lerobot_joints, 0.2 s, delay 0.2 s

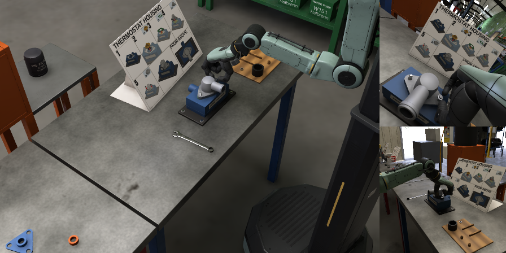R joints -22 -11 110 -1 -62 8, 473 179 84, -1 7 -100, 97 26 0, 5, tips 22 39 128, 24 74 130, 8 52 89, -13 48 79. Torso joints 844. Camera -530 1148 1276, 53 -44 -72, -65 -76 -1
{"j1.pos": -21.5, "j2.pos": -10.7, "j3.pos": 110.3, "j4.pos": -0.6, "j5.pos": -62.2, "j6.pos": 7.9, "grip.pos": 5, "thumb_x.pos": 22.0, "thumb_y.pos": 38.8, "thumb_z.pos": 128.1, "index_x.pos": 23.7, "index_y.pos": 74.4, "index_z.pos": 130.4, "middle_x.pos": 8.0, "middle_y.pos": 52.2, "middle_z.pos": 89.4, "ring_x.pos": -13.2, "ring_y.pos": 48.5, "ring_z.pos": 79.4, "t1.pos": 843.8}

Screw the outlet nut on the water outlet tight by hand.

{"j1.pos": -24.8, "j2.pos": -10.8, "j3.pos": 110.6, "j4.pos": -8.5, "j5.pos": -63.1, "j6.pos": 14.0, "grip.pos": 5, "thumb_x.pos": 22.1, "thumb_y.pos": 38.2, "thumb_z.pos": 128.1, "index_x.pos": 23.6, "index_y.pos": 73.3, "index_z.pos": 130.3, "middle_x.pos": 7.9, "middle_y.pos": 52.5, "middle_z.pos": 89.0, "ring_x.pos": -13.2, "ring_y.pos": 48.4, "ring_z.pos": 79.1, "t1.pos": 843.8}
